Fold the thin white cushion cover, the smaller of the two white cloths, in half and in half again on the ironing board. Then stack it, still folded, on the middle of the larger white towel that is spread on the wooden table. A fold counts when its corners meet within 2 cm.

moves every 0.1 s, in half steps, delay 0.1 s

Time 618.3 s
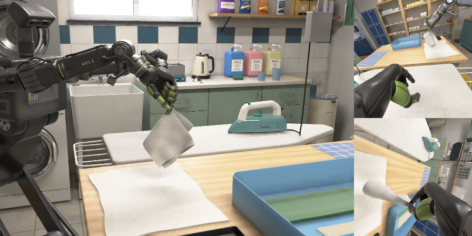C514 R496560512546567442560525576000t514540623i517553625m507545563r490543556l478542551e390538528 L481571644476589461436515575017t515476624i515431625m506457574r490460566l479461560e424552730

hold
hold
hold
hold
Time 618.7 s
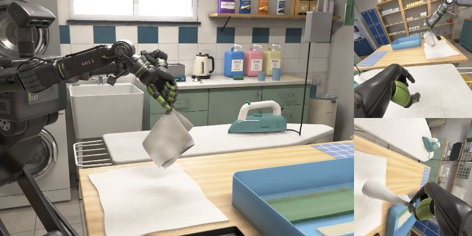C514 R496560512546567442560525576000t514540623i517553625m507545563r490543556l478542551e390538528 L481571644476589461436515575017t515476624i515431625m506457574r490460566l479461560e424552730

hold
hold
hold
hold
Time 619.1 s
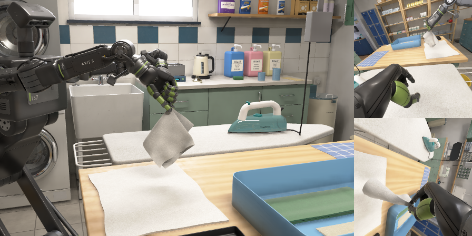C514 R496560512546567442560525576000t514540623i517553625m507545563r490543556l478542551e390538528 L481571644476589461436515575017t515476624i515431625m506457574r490460566l479461560e424552730

hold
hold
hold
hold
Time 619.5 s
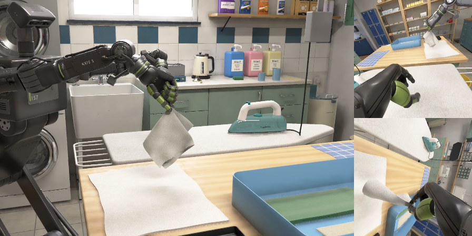C514 R496560512546567442560525576000t514540623i517553625m507545563r490543556l478542551e390538528 L481571644476589461436515575017t515476624i515431625m506457574r490460566l479461560e424552730

hold
hold
hold
hold
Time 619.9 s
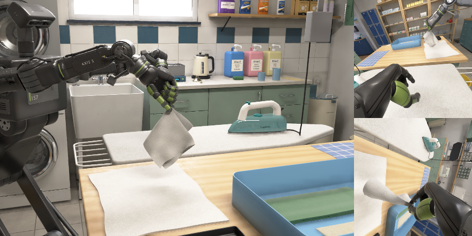C514 R496560512546567442560525576000t514540623i517553625m507545563r490543556l478542551e390538528 L481571644476589461436515575017t515476624i515431625m506457574r490460566l479461560e424552730

hold
hold
hold
hold
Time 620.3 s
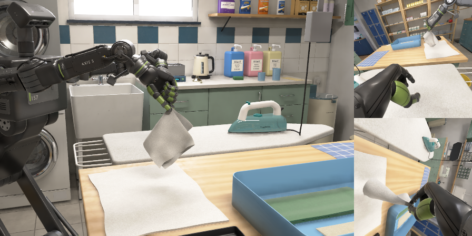C514 R496560512546567442560525576000t514540623i517553625m507545563r490543556l478542551e390538528 L481571644476589461436515575017t515476624i515431625m506457574r490460566l479461560e424552730

hold
hold
hold
hold
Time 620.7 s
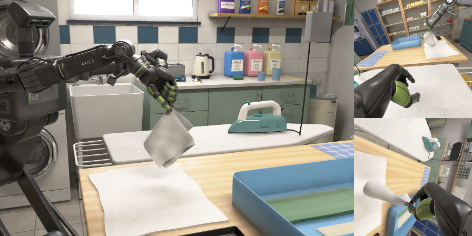C514 R496560512546567442560525576000t514540623i517553625m507545563r490543556l478542551e390538528 L481571644476589461436515575017t515476624i515431625m506457574r490460566l479461560e424552730

hold
hold
hold
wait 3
R485498485505502497500
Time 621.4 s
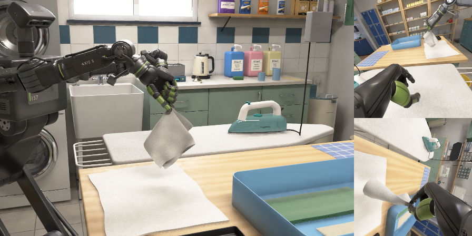C514 R496560512546567442560525576000t514540623i517553625m507545563r490543556l478542551e390538528 L481571644476589461436515575017t515476624i515431625m506457574r490460566l479461560e424552730

R471498470508502491500
R458498453512504488500e451518436
R451498446515504487500
R447498439517506485500
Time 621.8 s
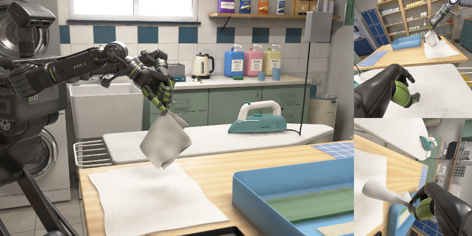C514 R491560507548568445562518576000t514539623i517553625m507545563r490543556l478542551e383541519 L481571644476589461436515575017t515476624i515431625m506457574r490460566l479461560e424552730

R447498439517506485500
R445500437517506485500
R445500437518504483500
R445500435518506483500
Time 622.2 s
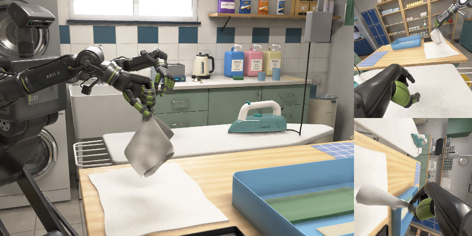C514 R481560493554569451566502575000t514539623i517553625m507545563r490543556l478542551e370548506 L481571644476589461436515575017t515476624i515431625m506457574r490460566l479461560e424552730

R445500435517506485500e445522469
R445500437517506485500e444520473
R447500437517506485500
R452500444515504487500
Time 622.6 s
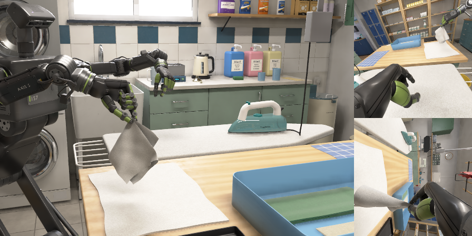C514 R469560480560568457569484571000t514539623i517553625m507545563r490543556l478542551e356553498 L481571644476589461436515575017t515476624i515431625m506457574r490460566l479461560e424552730

R457498449512504488500
R463500458512504490500
R473500470510504492500
R485498485
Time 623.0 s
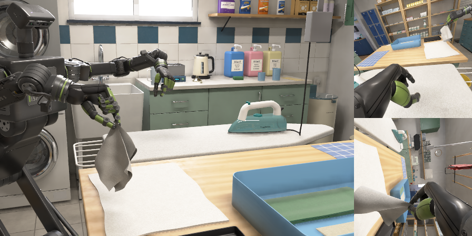C514 R461561469565566463569470566000t514539623i517553625m507545563r490543556l478542551e349558496 L481571644476589461436515575017t515476624i515431625m506457574r490460566l479461560e424552730

R494498497
hold
R498498502
hold
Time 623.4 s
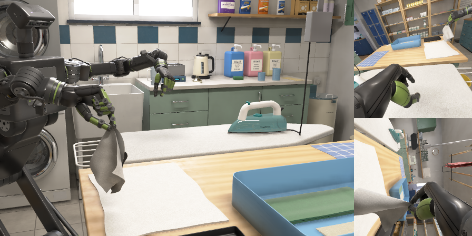C514 R459561467566566463569468565000t514539623i517553625m507545563r490543556l478542551e347559495 L481571644476589461436515575017t515476624i515431625m506457574r490460566l479461560e424552730

hold
R498498502
hold
hold
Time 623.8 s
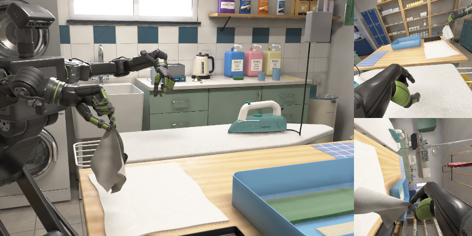C514 R459561467566566463569468565000t514539623i517553625m507545563r490543556l478542551e347559495 L481571643476589461436515575017t515476624i515431625m506457574r490460566l479461560e424552730

hold
hold
hold
hold
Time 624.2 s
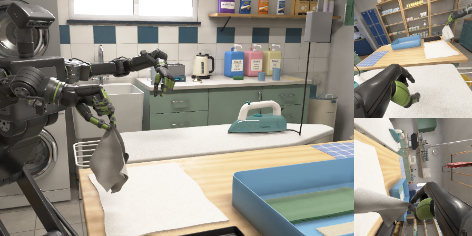C514 R459561467566566463569468565000t514540623i517553625m507545563r490543556l478542551e347559495 L481571644476589461436515575017t515476624i515431625m506457574r490460566l479461560e424552730

hold
hold
hold
hold
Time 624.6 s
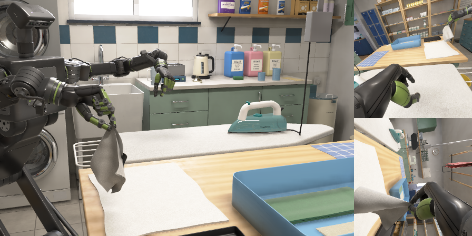C514 R459561467566566463569468565000t514539623i517553625m507545563r490543556l478542551e347559495 L481571644476589461436515575017t515476624i515431625m506457574r490460566l479461560e424552730

hold
hold
hold
hold
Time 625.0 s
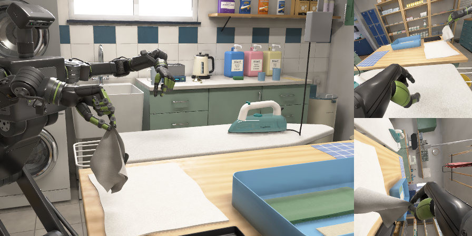C514 R459561467566566463569468565000t514540623i517553625m507545563r490543556l478542551e347559495 L481571644476589461436515575017t515476624i515431625m506457574r490460566l479461560e424552730

hold
hold
hold
hold
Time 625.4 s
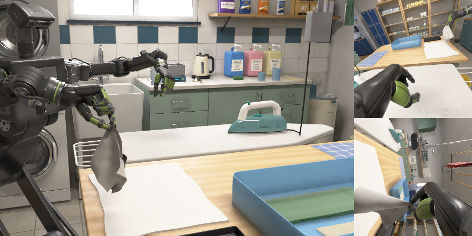C514 R459561467566566463569468565000t514540623i517553625m507545563r490543556l478542551e347559495 L481571644476589461436515575017t515476624i515431625m506457574r490460566l479461560e424552730

hold
hold
hold
hold
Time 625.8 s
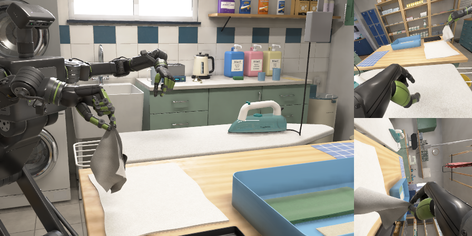C514 R459561467566566463569468565000t514539623i517553625m507545563r490543556l478542551e347559495 L481571644476589461436515575017t515476624i515431625m506457574r490460566l479461560e424552730

hold
hold
hold
hold
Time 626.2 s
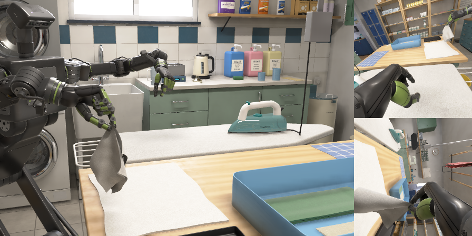C514 R459561467566566463569468565000t514539623i517553625m507545563r490543556l478542551e347559495 L481571644476589461436515575017t515476624i515431625m506457574r490460566l479461560e424552730

hold
hold
hold
hold
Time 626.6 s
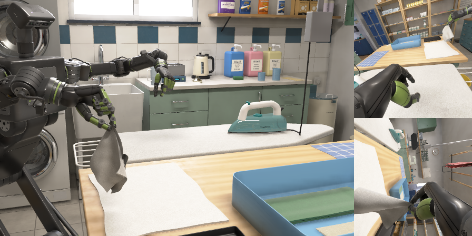C514 R459561467566566463569468565000t514540623i517553625m507545563r490543556l478542551e347559495 L481571644476589461436515575017t515476624i515431625m506457574r490460566l479461560e424552730

hold
hold
hold
hold
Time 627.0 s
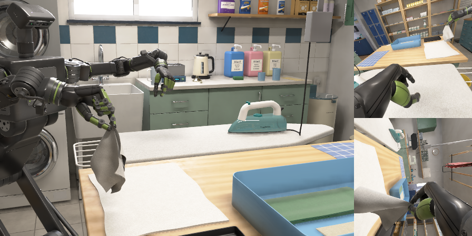C514 R459561467566566463569468565000t514540623i517553625m507545563r490543556l478542551e347559495 L481571644476589461436515575017t515476624i515431625m506457574r490460566l479461560e424552730

hold
hold
hold
hold
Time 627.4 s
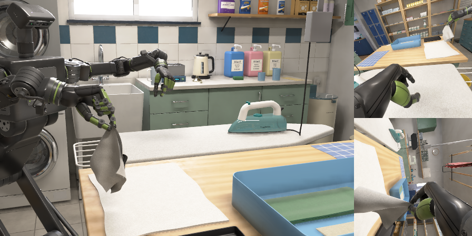C514 R459561467566566463569468565000t514540623i517553625m507545563r490543556l478542551e347559495 L481571644476589461436515575017t515476624i515431625m506457574r490460566l479461560e424552730

hold
hold
hold
hold
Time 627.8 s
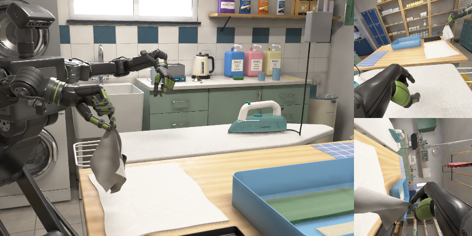C514 R459561467566566463569468565000t514540623i517553625m507545563r490543556l478542551e347559495 L481571644476589461436515575017t515476624i515431625m506457574r490460566l479461560e424552730

hold
hold
hold
hold
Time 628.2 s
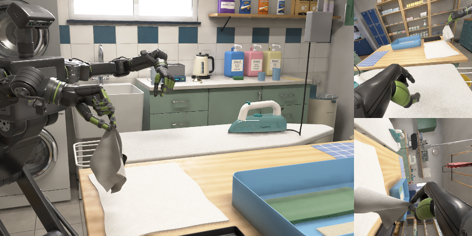C514 R459561467566566463569468565000t514540623i517553625m507545563r490543556l478542551e347559495 L481571644476589461436515575017t515476624i515431625m506457574r490460566l479461560e424552730

hold
hold
hold
hold
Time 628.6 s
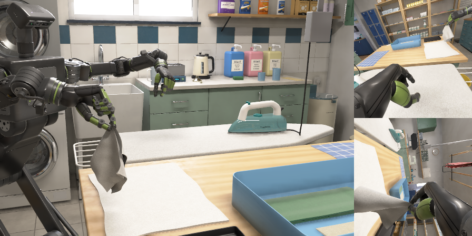C514 R459561467566566463569468565000t514540623i517553625m507545563r490543556l478542551e347559495 L481571644476589461436515575017t515476624i515431625m506457574r490460566l479461560e424552730

hold
hold
hold
hold
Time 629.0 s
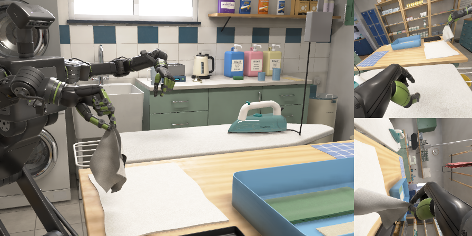C514 R459561467566566463569468565000t514540623i517553625m507545563r490543556l478542551e347559495 L481571644476589461436515575017t515476624i515431625m506457574r490460566l479461560e424552730

hold
hold
hold
hold
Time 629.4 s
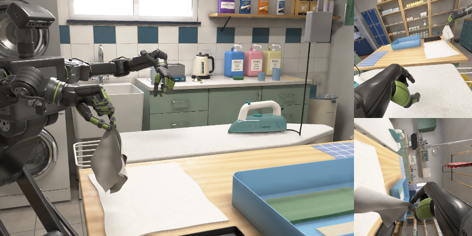C514 R459561467566566463569468565000t514540623i517553625m507545563r490543556l478542551e347559495 L481571644476589461436515575017t515476624i515431625m506457574r490460566l479461560e424552730

hold
hold
hold
hold
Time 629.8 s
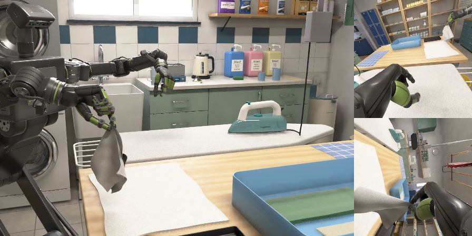C514 R459561467566566463569468565000t514540623i517553625m507545563r490543556l478542551e347559495 L481571644476589461436515575017t515476624i515431625m506457574r490460566l479461560e424552730

hold
hold
hold
hold
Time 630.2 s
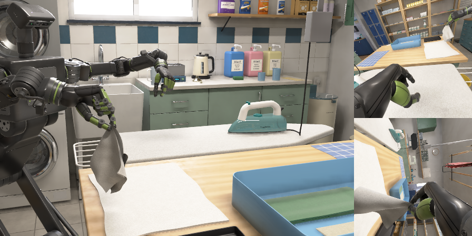C514 R459561467566566463569468565000t514540623i517553625m507545563r490543556l478542551e347559495 L481571644476589461436515575017t515476624i515431625m506457574r490460566l479461560e424552730

hold
hold
hold
hold
